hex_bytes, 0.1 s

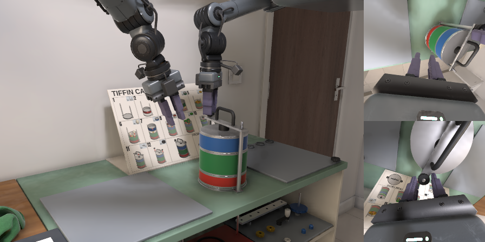R 92 199 1014, 0 100 0, -38 0 -92, 36. L -15 191 856, 33 93 18, 81 -38 45, 24. Base. Camera 414, 0 23 97, 100 -1 0

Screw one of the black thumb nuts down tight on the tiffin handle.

8097F77DA8018017039F1800800800800800800BF4800800800
